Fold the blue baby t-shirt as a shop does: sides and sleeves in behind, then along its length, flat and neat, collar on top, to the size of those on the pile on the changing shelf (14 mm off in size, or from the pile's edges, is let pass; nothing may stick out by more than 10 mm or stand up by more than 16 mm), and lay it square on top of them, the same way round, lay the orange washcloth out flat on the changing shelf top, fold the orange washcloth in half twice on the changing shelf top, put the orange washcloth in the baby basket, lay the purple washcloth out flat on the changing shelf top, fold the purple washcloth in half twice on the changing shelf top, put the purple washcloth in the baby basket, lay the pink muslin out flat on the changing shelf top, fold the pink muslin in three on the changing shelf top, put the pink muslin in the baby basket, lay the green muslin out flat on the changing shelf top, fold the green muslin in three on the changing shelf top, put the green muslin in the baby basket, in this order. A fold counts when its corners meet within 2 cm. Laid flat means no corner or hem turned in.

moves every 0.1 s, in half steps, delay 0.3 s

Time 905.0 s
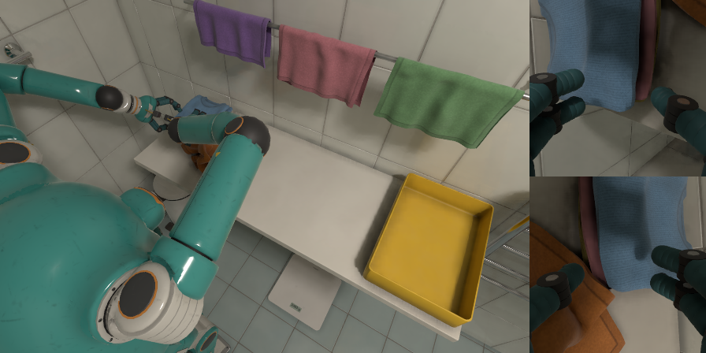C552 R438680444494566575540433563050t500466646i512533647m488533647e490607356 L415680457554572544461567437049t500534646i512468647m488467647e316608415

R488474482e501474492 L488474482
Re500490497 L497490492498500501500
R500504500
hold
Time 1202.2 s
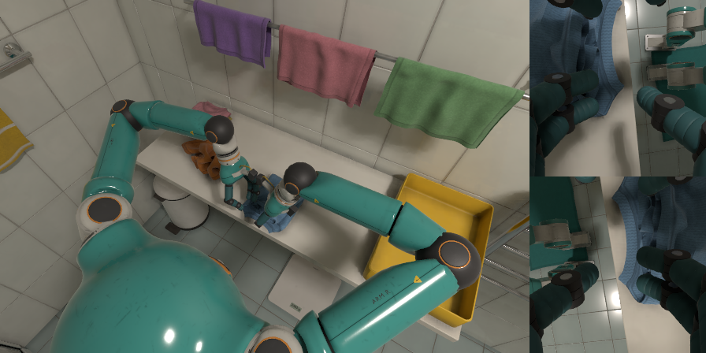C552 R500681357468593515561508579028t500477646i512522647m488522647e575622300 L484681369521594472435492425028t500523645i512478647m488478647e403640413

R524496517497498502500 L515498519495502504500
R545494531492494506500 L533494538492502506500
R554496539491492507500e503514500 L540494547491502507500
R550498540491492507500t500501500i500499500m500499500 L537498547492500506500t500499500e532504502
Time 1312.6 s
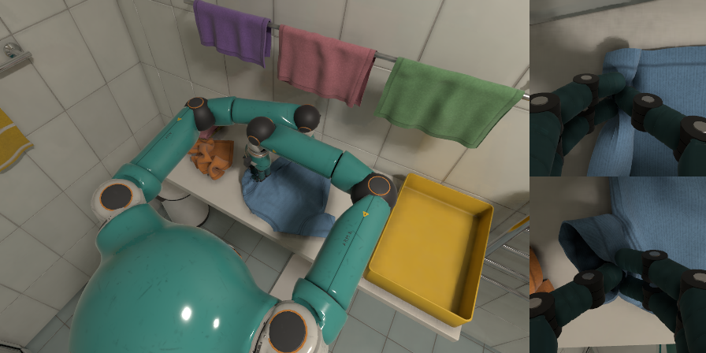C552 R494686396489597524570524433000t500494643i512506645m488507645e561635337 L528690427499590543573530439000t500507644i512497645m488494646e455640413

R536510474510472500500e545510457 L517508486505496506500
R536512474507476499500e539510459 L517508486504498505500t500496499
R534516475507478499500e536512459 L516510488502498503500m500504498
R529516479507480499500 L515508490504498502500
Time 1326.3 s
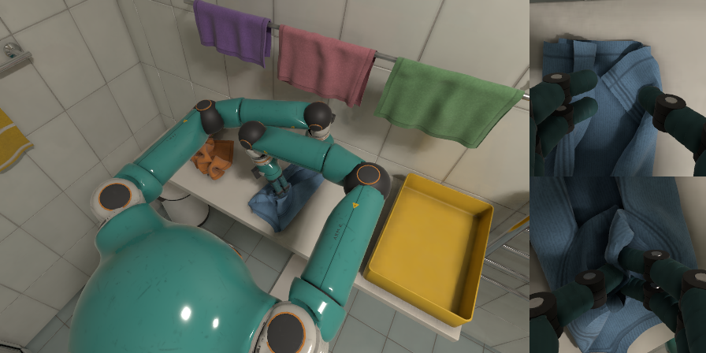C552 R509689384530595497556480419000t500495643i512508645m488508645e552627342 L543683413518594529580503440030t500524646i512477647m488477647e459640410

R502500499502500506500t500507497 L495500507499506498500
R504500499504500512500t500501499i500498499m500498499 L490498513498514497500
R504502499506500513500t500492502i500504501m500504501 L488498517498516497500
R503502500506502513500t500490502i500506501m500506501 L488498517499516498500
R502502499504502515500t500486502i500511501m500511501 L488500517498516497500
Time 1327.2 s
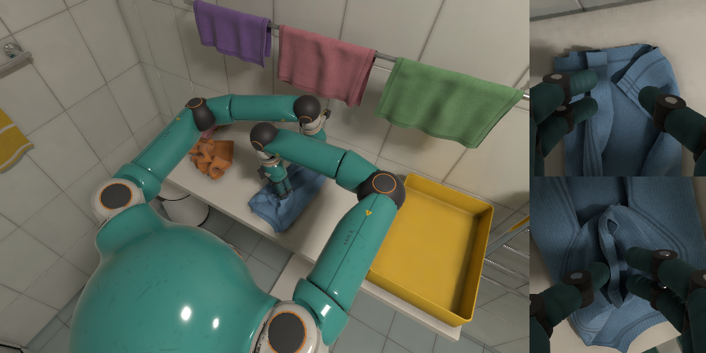C552 R510690384517599502557492418015t500483645i512515647m488515646e558629338 L540683417525594524570499429030t500524646i512477647m488477647e453641414

R481504521505500519500t500497500 L481502521498522494500
R479502522504500515500t500497500i500503500m500503500 L482498519501524494500
R476502522503500510500t500498500i500503500m500503500 L484502518502526496500
R473500524503498510500i500502500m500502500 L485500517503526498500
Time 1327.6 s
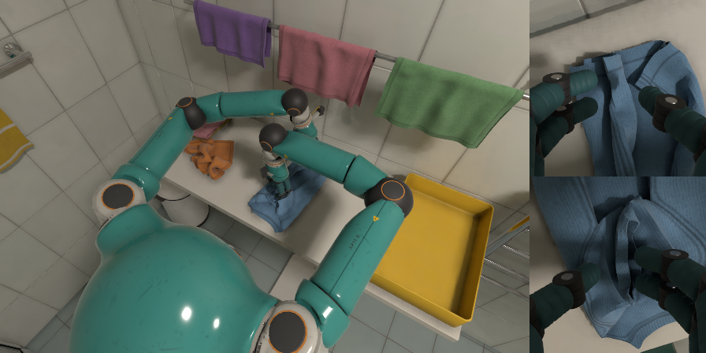C552 R507691387502600507557505418028t500477645i512522647m488522647e563633336 L536683422533593517556495417030t500524646i512477647m488477647e443643418

R476500524503498510500t500498500i500502500m500502500 L487500516503526498500
R483500521502498509500 L488500514505526496500
R488498514502498509500 L489500512505526496500
R495484509506494508500 L489500512506526498500
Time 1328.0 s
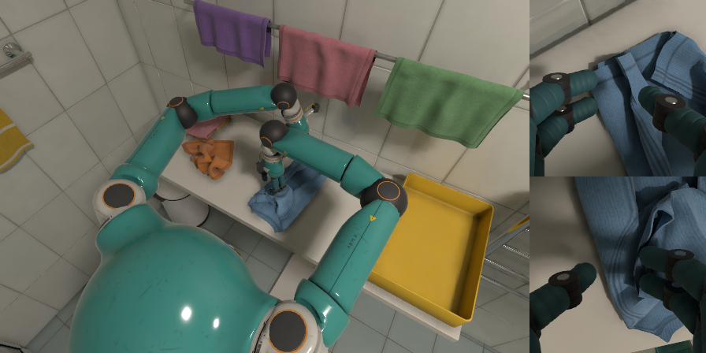C552 R502691392495599509558510419032t500475646i512524647m488524647e561634337 L533683425537592512541496409030t500524646i512477647m488477647e438644420

R502470506508488507500 L490504510506528498500
R507458502508486507500 L493502508508530497500
R508456501508486507500 L495502507509530498500
R514462499511478504500 L498504504510530500500
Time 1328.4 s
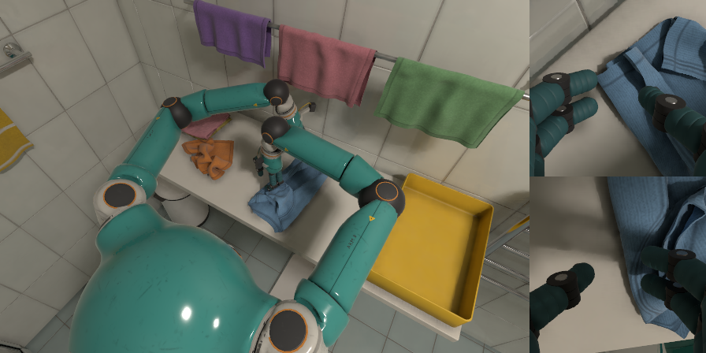C552 R500689395489599511560516421034t500474646i512525647m488525647e560636338 L531683428541591508522499402030t500524646i512477647m488477647e433645421

R524474498514470502500 L501506502510532500500
R536482497517466502500 L503506500510532497500
R546484494517464502500 L506508501510532497500
R558486489517464502500 L509508498510530500500
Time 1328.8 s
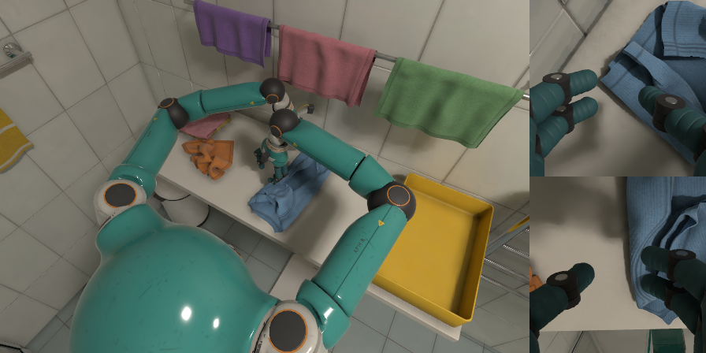C552 R503680395483597517572524435034t500474646i512525647m488525647e566634333 L530684429544590504496506400030t500524646i512477647m488477647e431647422

R561492490517468502500 L510508497510528500500
R541498493510480503500 L508506497507518499500
hold
hold
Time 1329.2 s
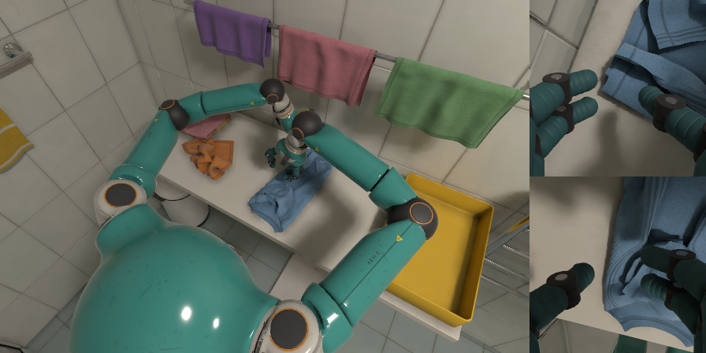C552 R514677393476594524585532459034t500474646i512525647m488525647e575636323 L532685429546589500474514405030t500524646i512477647m488477647e431648421

R498500501
R499500498499504498500t500501500i500499500m500499500
R493506495495514497500
R487514490490526497500
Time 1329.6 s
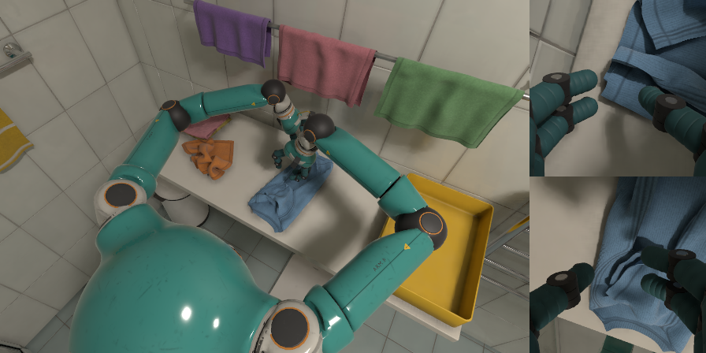C552 R516677393475594524587533462034t500474646i512525647m488525647e576637322 L532686429546589500471515405030t500524646i512477647m488477647e431649421

R483518488488534497500t500504499i500497499m500497499
R484518487486536496500t500503500i500497500m500497500
R486518488485534497500t500504499i500497499m500497499
R487516490486534498500t500501500i500498500m500498500
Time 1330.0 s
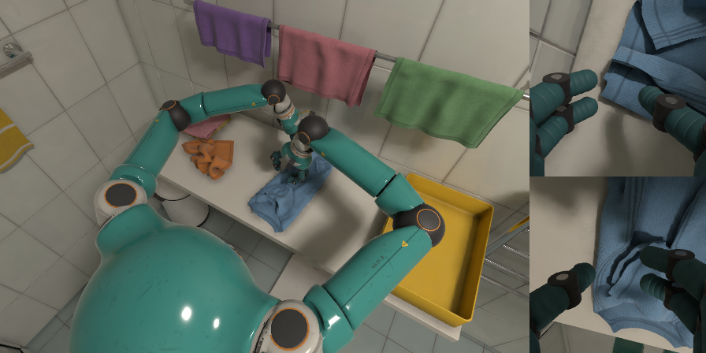C552 R514680391480595522579529446031t500475645i512524647m488524647e575636324 L532686428546589500471515405030t500524646i512477647m488477647e431649421

R489518493488534497500t500503500i500498500m500498500
R489518493486534496500t500501501e482486517
R493518495486534496500t500503500i500498500m500498500e482490517
R495518497488530497500t500499500i500501500m500501500e486496514
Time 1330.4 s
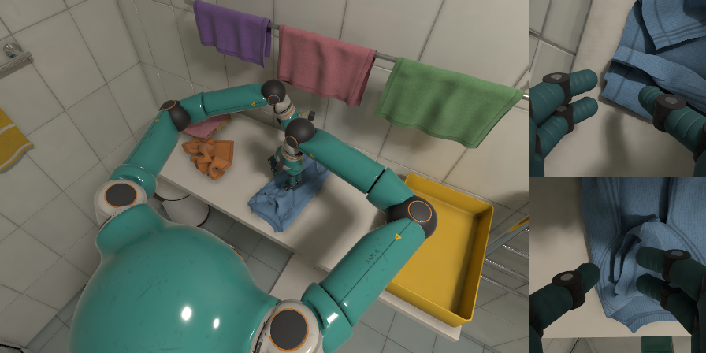C552 R511683389487598517563521425025t500479645i512521646m488521646e571635327 L532686428546589500471515405030t500524646i512477647m488477647e431649421

R496522498492518499500t500499500i500500501m500499500e492504509
R498520497t500499500e498510504
R499520498500502500500i500499500m500499500
R499520498
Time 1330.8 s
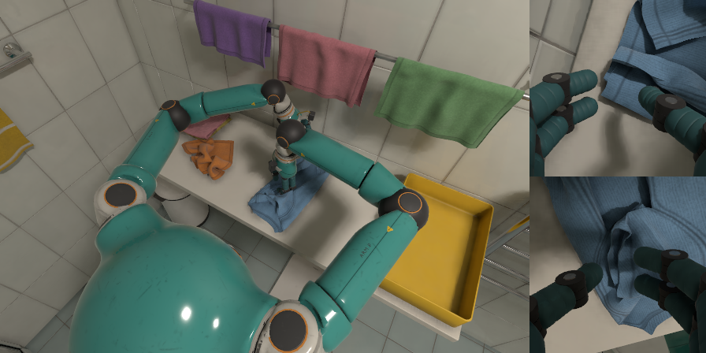C552 R510687388492599511547513413023t500480645i512520646m488520646e569633330 L532686428546589500471515405030t500524646i512477647m488477647e431648421

R499520498
R499520498
R500512500
hold
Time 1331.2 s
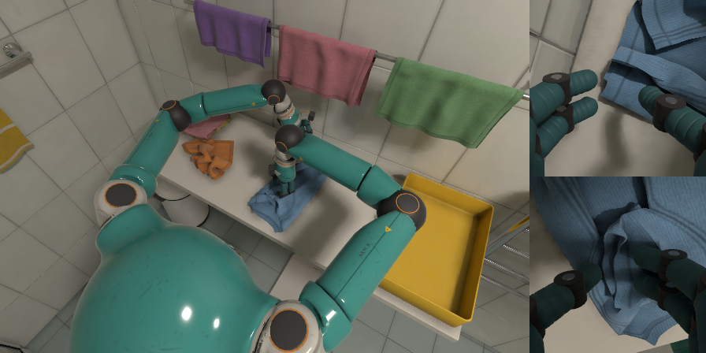C552 R510691387492599511546513412023t500479645i512519647m488519646e569636331 L532686428546589500471515405030t500524646i512477647m488477647e431649421

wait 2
R502500499t500502500i500499500
Rt500507498i500495499m500496499
R502500496t500511496i500491497m500492498
R502500496t500512496i500490497m500490497
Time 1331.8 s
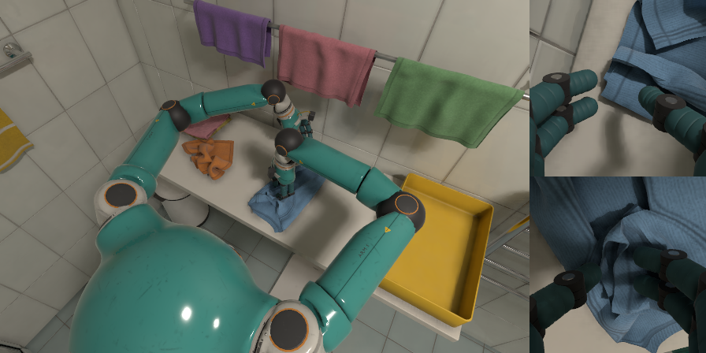C552 R510694387492599511546513412023t500480645i512519647m488519646e569637331 L532686428546589500471515405030t500524646i512477647m488477647e431649421

R502500496i500492498m500492498
Rt500505499i500495499m500494499
R502500496t500504499i500496499m500496499
Rt500504499i500496499m500496499
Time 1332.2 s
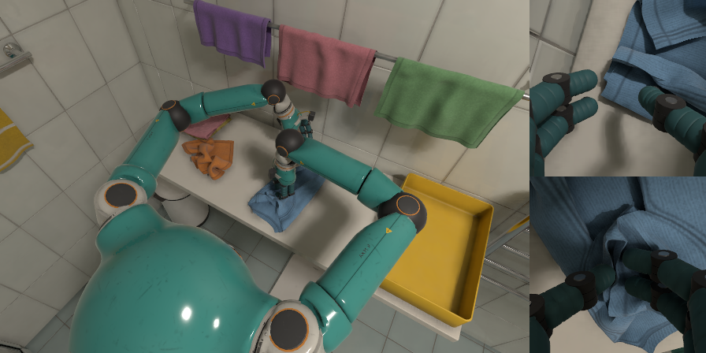C552 R510694386492599511546513412001t500492641i512509644m488510644e569637330 L532686428546589500471515405030t500524646i512477647m488477647e431649421

R503500498
R503500498i500497500m500497500
R502500496t500503500i500497500
R502500496m500497500
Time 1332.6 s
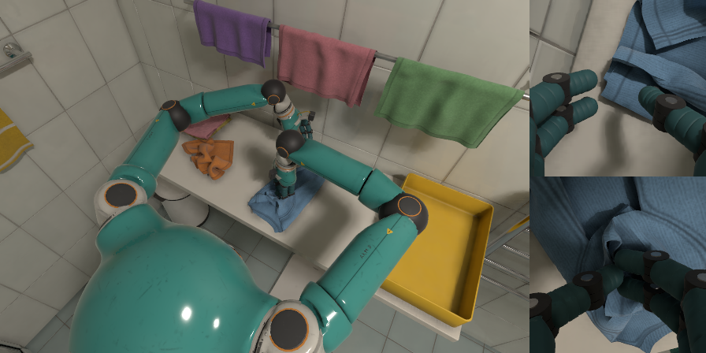C552 R511694386492599511546513412000t500496641i512506643m488506643e570637330 L532686428546589500471515405030t500524646i512477647m488477647e431649421

Rt500504499i500496499m500497499
R503500498t500504499m500496499
Ri500495499
Rt500505498m500496499
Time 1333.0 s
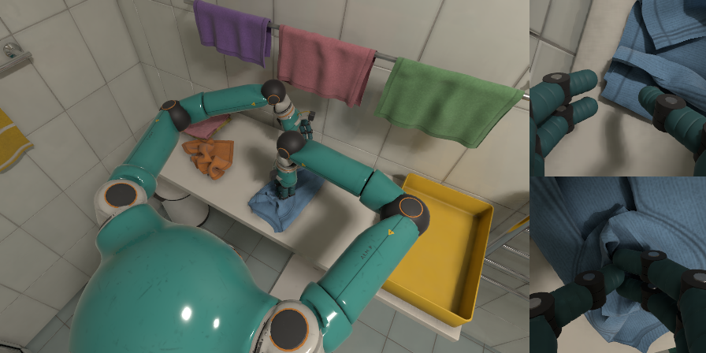C552 R511694385492599511546513412000t500496642i512505644m488505644e570637329 L532686428546589500471515405030t500524646i512477647m488477647e431649421

Rm500495499
Rt500506498i500495498
Rm500495498
Ri500494498m500495498
Rt500506497m500494498
hold
R498500501t500507497
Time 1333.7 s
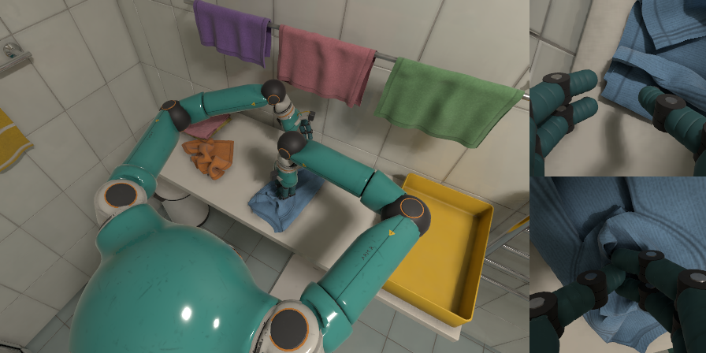C552 R511694385492599511546513412000t500497643i512504645m488504645e571637329 L532686428546589500471515405030t500524646i512477647m488477647e431649421

R494496502499500498500i500494497
R492490503
R491488505498500497500i500493497m500494497
R489488506
R489488506498500497500
R492488506
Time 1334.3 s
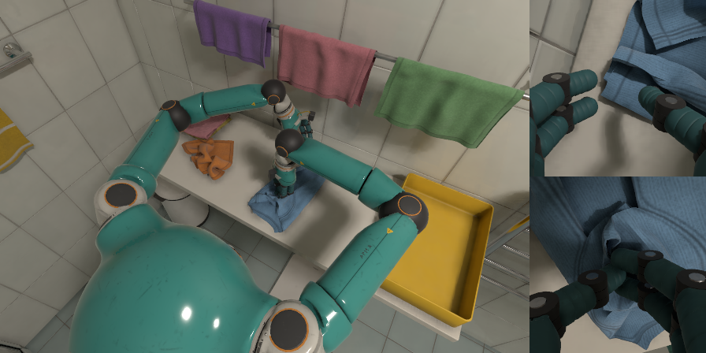C552 R510692385494599510546512412000t500497643i512503645m488504645e569636330 L532686428546589500471515405030t500524646i512477647m488477647e431649421

R495492504
hold
hold
hold
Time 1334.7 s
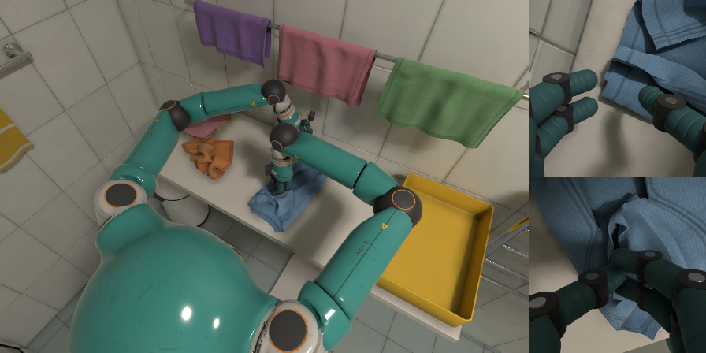C552 R508690387495600509546510412000t500497643i512503645m488504645e567634332 L532686428546589500471515405030t500524646i512477647m488477647e431649421

R501498502
R502498503500500497500t500504498i500496498m500497498
R505496503t500493501i500507501m500507501
R505496503499500498500t500492502
R507496505t500484502i500515501m500514501
R504496505499500498500t500484502i500515501m500515501
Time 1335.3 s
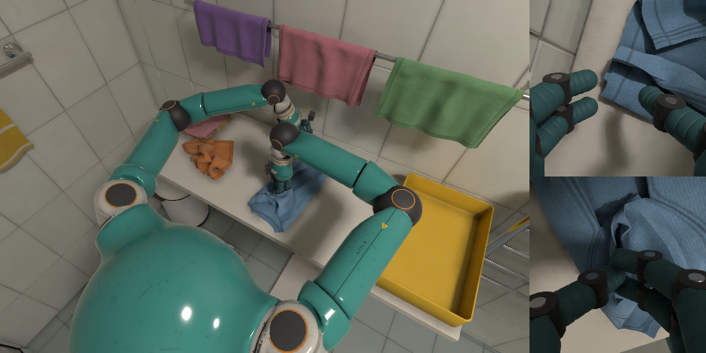C552 R509689387496600509546510412000t500497643i512504645m488504645e566634333 L532686428546589500471515405030t500524646i512477647m488477647e431649421

Rt500488501
hold
Ri500503500
hold
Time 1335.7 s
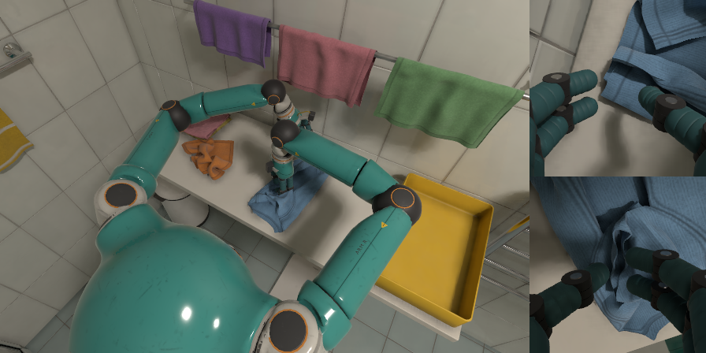C552 R510688388497600508546508412022t500480645i512519646m488519646e566633333 L532686428546589500471515405030t500524646i512477647m488477647e431649421

R502502499
R501514494
R503526490
R502524493
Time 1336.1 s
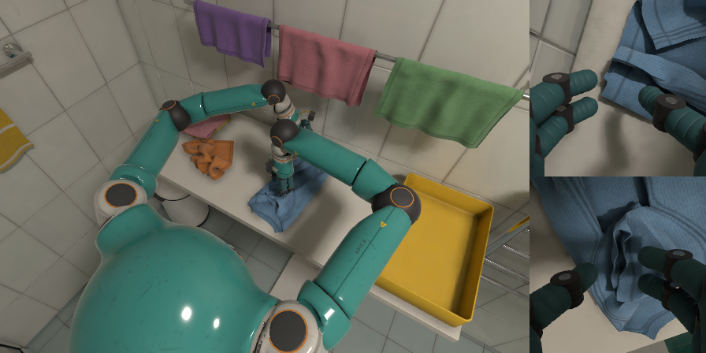C552 R510689388497600508546508412030t500476646i512523647m488523647e566633333 L532686428546589500471515405030t500524646i512477647m488477647e431649421

R500518497
R499514498
R500512500
R500508500
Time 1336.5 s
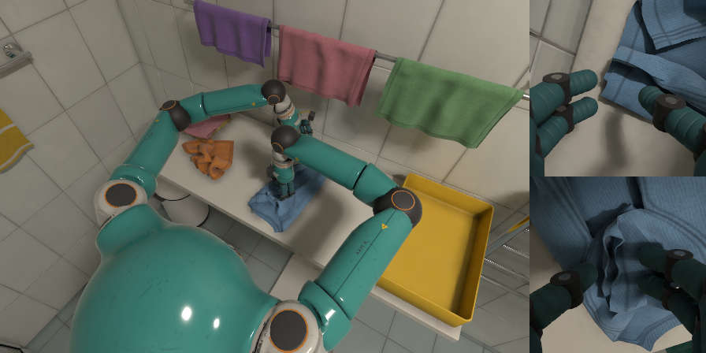C552 R510693386497600508546508412030t500476646i512523647m488523647e567636332 L532686428546589500471515405030t500524646i512477647m488477647e431649421

hold
R500502500
hold
hold
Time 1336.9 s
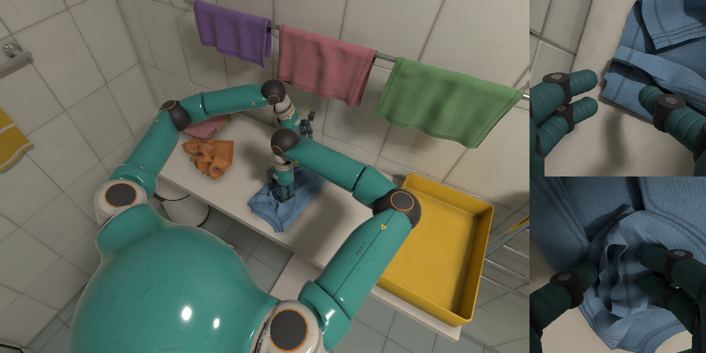C552 R510695386497600508546508412030t500476646i512523647m488523647e567637332 L532686428546589500471515405030t500524646i512477647m488477647e431649421

hold
Rt500503499i500498500m500498500
Rt500507498i500495499m500495499
Rt500511497i500492498m500492498
Rt500509497i500493498m500493498
Rt500508497i500493498m500493498
Rt500504499i500496499m500496499
Rt500504499i500496499m500496499
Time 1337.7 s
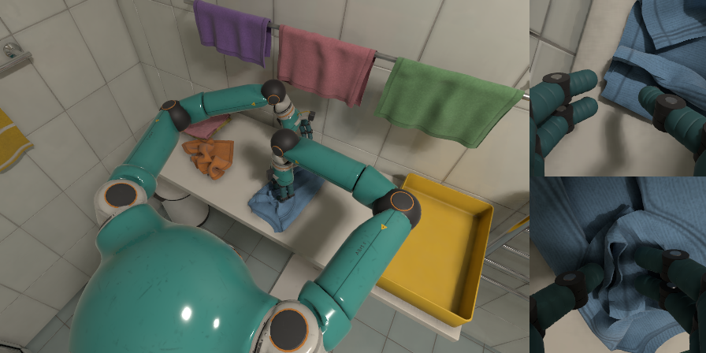C552 R510695386497600508546508412019t500483644i512519646m488519646e567637332 L532686428546589500471515405030t500524646i512477647m488477647e431649421

R502500499t500502500m500497500
Rt500504499i500496499m500496499
Ri500496500m500496500
R500502500t500503500
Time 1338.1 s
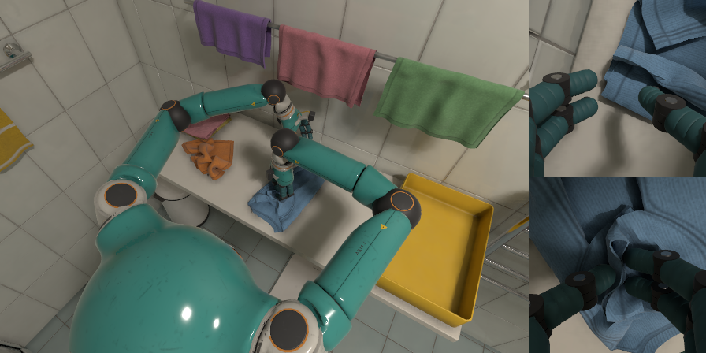C552 R510695386497600508546508412005t500490642i512513644m488512644e567637332 L532686428546589500471515405030t500524646i512477647m488477647e431649421

Rt500503500i500497500m500497500
Rt500504499i500496499m500496499
R502500499t500505499i500496499m500496499
Ri500496499m500495499
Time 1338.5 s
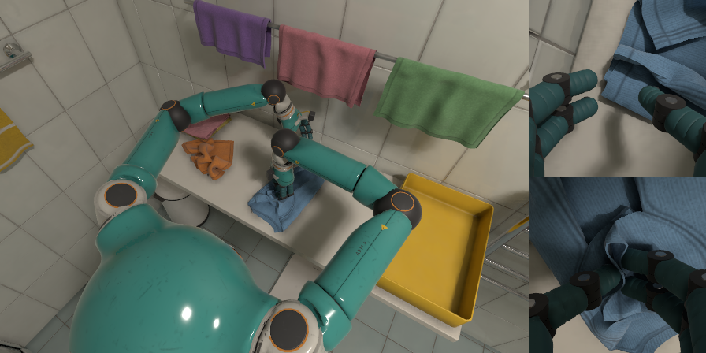C552 R510695386497600508546508412000t500493641i512509644m488509644e567637332 L532686428546589500471515405030t500524646i512477647m488477647e431649421

Ri500496499
Rt500506498i500495499m500494498
hold
R502502499i500494498
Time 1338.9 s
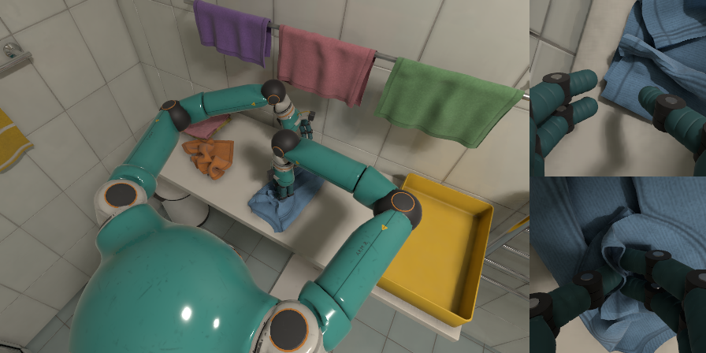C552 R510695386497600508546508412000t500494642i512508645m488508645e568637332 L532686428546589500471515405030t500524646i512477647m488477647e431649421

Rt500507497m500494498
hold
Ri500494498m500493498
hold
Ri500493497
Rm500493497
Rt500508497
hold
R497498500
R496490501i500493497
R494484502499500498500t500508496
R494480502i500492497
